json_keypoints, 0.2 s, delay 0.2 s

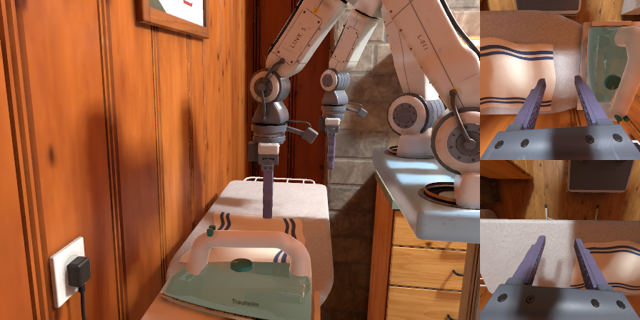R 472 -343 1041, 0 0 -100, 8 100 0, 52. L 613 97 1040, 0 0 -100, -8 100 0, 52. Camera 527 915 1319, 17 -96 -21, -98 -17 0
{"right": {"points": [472.2, -342.4, 1160.9, 469.3, -378.4, 1041.0, 475.1, -306.7, 1040.9]}, "left": {"points": [613.3, 97.0, 1160.4, 610.5, 132.9, 1040.4, 616.2, 61.1, 1040.4]}}

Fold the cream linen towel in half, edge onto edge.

{"right": {"points": [522.8, -291.2, 1134.5, 503.1, -320.1, 1014.2, 545.0, -261.5, 1014.8]}, "left": {"points": [584.5, 65.4, 1120.8, 565.0, 93.1, 1000.2, 606.7, 34.5, 1001.5]}}
